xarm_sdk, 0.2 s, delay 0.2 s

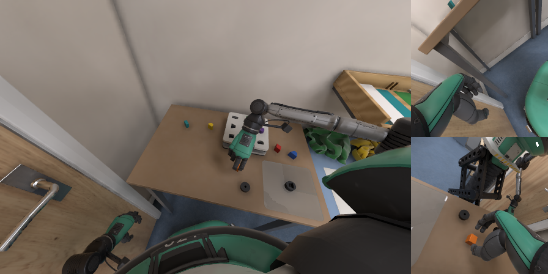R 319 -242 862, 0 0 -100, -69 72 0, 36, tips 15 22 124, 24 72 125, 6 73 125, -10 40 66, -22 39 60. L 245 238 644, 0 1 -100, -88 47 1, 40, tips 15 -19 125, 21 -74 125, 4 -74 125, -12 -75 122, -27 -77 109. Base. Camera 105 -22 1351, 60 -19 -78, -28 -96 2
right.set_servo_cartesian([319.0, -242.0, 862.1, -179.9, -0.3, -136.2])
right.set_gripper_position(318)
right.move_thumb(14.7, 21.6, 124.1)
right.move_index(23.9, 72.1, 125.3)
right.move_middle(5.8, 72.9, 125.5)
right.move_ring(-10.0, 39.9, 66.0)
right.move_little(-21.5, 38.8, 59.6)
left.set_servo_cartesian([244.9, 238.0, 644.4, 179.6, 0.4, -118.2])
left.set_gripper_position(356)
left.move_thumb(14.8, -19.1, 124.6)
left.move_index(20.9, -74.3, 125.3)
left.move_middle(4.1, -74.3, 125.1)
left.move_ring(-12.4, -74.9, 121.7)
left.move_little(-27.4, -77.0, 109.2)
base.move(0.0, 0.0, 0.0)

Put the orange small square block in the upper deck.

right.set_servo_cartesian([319.4, -238.5, 837.9, -179.9, -0.3, -136.7])
right.set_gripper_position(316)
right.move_thumb(14.8, 20.8, 124.2)
right.move_index(23.8, 71.7, 124.7)
right.move_middle(5.8, 73.2, 125.7)
right.move_ring(-10.1, 39.8, 66.0)
right.move_little(-21.3, 38.8, 59.6)
left.set_servo_cartesian([245.0, 238.0, 644.4, 179.6, 0.4, -118.2])
left.move_thumb(15.4, -19.1, 123.8)
left.move_index(20.9, -74.7, 125.3)
left.move_middle(4.1, -74.9, 124.8)
left.move_ring(-12.4, -75.1, 121.7)
left.move_little(-27.5, -76.9, 109.3)
